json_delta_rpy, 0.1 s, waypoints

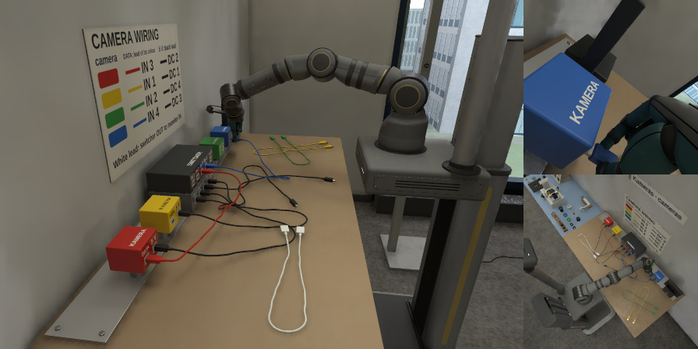R 612 -196 70, 9 -4 -99, -17 -98 3, 3, tips 6 29 103, 14 51 105, 6 38 52. Base. Camera 331 1072 495, 13 -90 -41, -99 -14 1

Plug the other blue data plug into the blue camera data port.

{"arm": {"position": {"x": -1.1, "y": -1.5, "z": -0.3}, "rotation": {"roll": 0.7, "pitch": 1.2, "yaw": 7.7}, "grip": 0.01, "thumb": {"thumb_x": 2.6, "thumb_y": 8.6, "thumb_z": -2.5}, "index": {"index_x": 0.4, "index_y": -8.4, "index_z": -2.0}, "middle": {"middle_x": 0.0, "middle_y": 0.1, "middle_z": 0.9}}, "base": {"forward": -0.1, "left": -0.6, "turn_left": 0.0}}
